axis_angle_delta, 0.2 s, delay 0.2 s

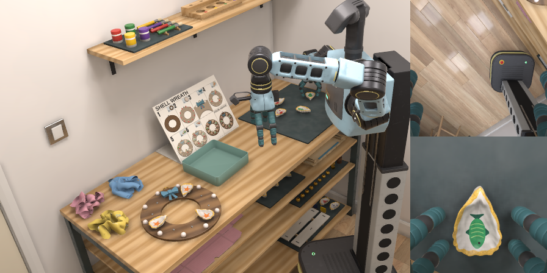R -12 -745 42, 0 0 -100, 97 -24 0, 61, tips 19 -39 131, 19 39 131, -19 38 131, -19 -39 131. L 451 355 525, 0 0 -100, 0 -100 0, 112, tips 19 66 131, 19 -66 131, -19 -66 131, -19 66 131. Base. Camera 651 1510 1242, -2 -85 -53, -99 9 -10

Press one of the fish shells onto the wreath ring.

right position: -0.1 0.0 -0.9; rotation: -0.95 0.02 -0.31 0.2; gripper: 6.2; thumb: 0.0 0.0 0.0; index: 0.0 0.0 0.0; middle: 0.0 0.0 0.0; ring: 0.0 0.0 0.0
left position: 0.0 0.0 0.0; rotation: -0.64 0.77 0.03 0.1
base: 0.0 0.0 0.0
